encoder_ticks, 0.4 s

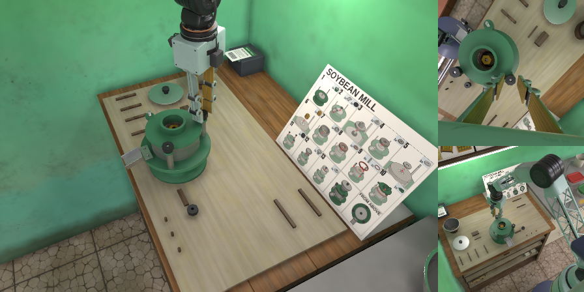R joints -19 39 103 0 38 -101, 762 251 192, 1 0 -100, 86 51 1, 40. Torso joints 230. Base. Camera 463 -462 835, 31 62 -72, 90 -44 0
1832,2495,3216,2047,2477,895,40,230,0,0,2048

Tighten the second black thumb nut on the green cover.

1833,2497,3214,2046,2480,477,40,230,0,0,2048
